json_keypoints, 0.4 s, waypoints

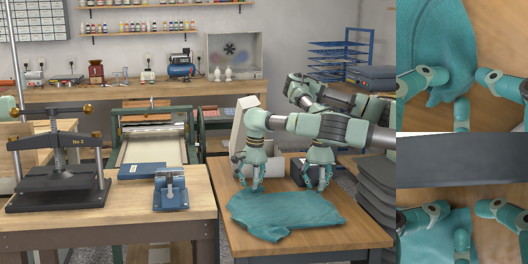R 362 -97 26, 6 3 -100, -82 57 -3, 30, tips 0 -23 147, 20 12 147, -20 12 147. L 582 -146 27, 7 -6 -100, 88 -46 9, 32, tips 0 24 146, 21 -12 146, -21 -12 147. Base. Camera 848 1256 622, -6 -96 -27, -100 7 -3
{"right": {"points": [354.7, -100.9, 145.4, 382.3, -111.0, 26.4, 341.3, -82.6, 24.9], "thumb": [0.0, -22.8, 146.5], "index": [19.9, 11.7, 146.6], "middle": [-19.9, 11.6, 146.7]}, "left": {"points": [573.9, -138.7, 146.9, 604.8, -157.8, 29.6, 559.0, -134.1, 25.1], "thumb": [0.0, 24.0, 146.5], "index": [20.7, -11.9, 146.4], "middle": [-20.5, -12.0, 146.6]}, "base": [0.0, 0.0, 0.000]}

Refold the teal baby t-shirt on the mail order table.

{"right": {"points": [354.6, -101.1, 144.8, 382.3, -111.3, 25.8, 341.3, -82.8, 24.3], "thumb": [0.0, -22.9, 146.5], "index": [19.5, 11.7, 146.1], "middle": [-20.2, 11.6, 146.4]}, "left": {"points": [574.0, -139.2, 145.1, 605.7, -158.3, 27.9, 559.3, -134.2, 23.2], "thumb": [0.0, 24.4, 146.6], "index": [20.4, -11.9, 146.6], "middle": [-20.6, -12.4, 146.4]}, "base": [0.4, 0.1, 0.000]}
